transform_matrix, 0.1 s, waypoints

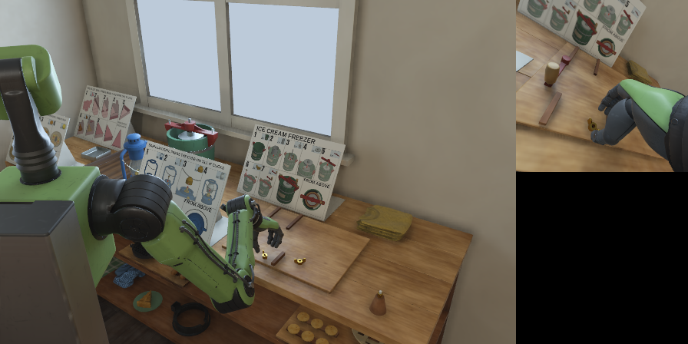R 526 -383 61, 0 0 -100, 70 -71 0, 41, tips 15 19 124, 21 75 125, 4 75 126, -13 75 122. Base. Camera -617 -429 918, 89 5 -46, 4 -100 -2
matrix: 0.711 0.704 -0.003 0.526 0.704 -0.711 0.000 -0.383 -0.003 -0.002 -1.000 0.061; gripper: 0.041; thumb: 0.015 0.019 0.124; index: 0.021 0.075 0.125; middle: 0.004 0.075 0.126; ring: -0.013 0.075 0.122
base: 0.000 0.000 0.000

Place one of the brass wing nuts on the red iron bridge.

matrix: 0.682 0.731 0.004 0.524 0.731 -0.682 0.003 -0.384 0.005 0.001 -1.000 0.031; gripper: 0.042; thumb: 0.015 0.018 0.124
